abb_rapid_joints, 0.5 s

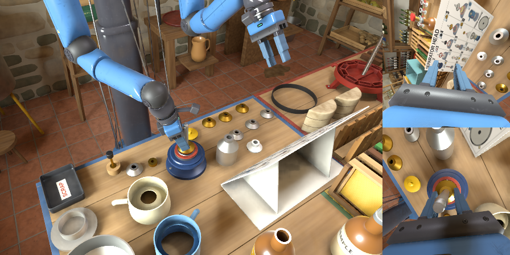R joints -21 2 89 16 -78 129, 447 -11 116, 11 33 -94, 94 -33 -1, 38. L joints 5 3 132 0 -95 97, 529 260 384, 64 7 -77, -75 -19 -64, 39. Torso joints 815. Base. Camera 987 -316 776, -61 38 -69, 52 85 1
T_ROB_R: MoveAbsJ [-21.0,1.8,89.0,15.9,-78.1,128.7], vmax, fine, tool0;
T_ROB_R: g_MoveTo 37.9;
T_ROB_L: MoveAbsJ [5.5,3.0,131.7,-0.4,-94.5,96.6], vmax, fine, tool0;
T_ROB_L: g_MoveTo 38.6;
Set_torso [815.2];
Set_base [0.0,0.0,0.0];

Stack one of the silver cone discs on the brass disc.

T_ROB_R: MoveAbsJ [-17.4,-1.3,97.0,16.3,-83.7,126.2], vmax, fine, tool0;
T_ROB_R: g_MoveTo 46.5;
T_ROB_L: MoveAbsJ [5.4,2.9,131.8,-0.5,-94.6,96.6], vmax, fine, tool0;
Set_base [0.2,-0.2,0.0];
